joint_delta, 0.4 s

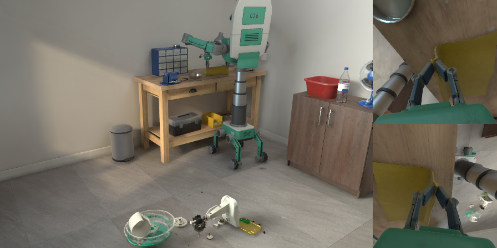R joints 125 11 47 115 -57 -47 -5, 377 -78 985, -11 2 -99, -98 16 11, 5. L joints 108 33 65 115 -77 -73 -24, 412 167 986, -11 2 -99, 98 -16 -11, 4. Torso joints 379. Base. Camera -2743 2031 1594, 84 -43 -33, -45 -89 0

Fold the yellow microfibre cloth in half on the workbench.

R498499499499500500499495 L499499499497500500498496 B500500500
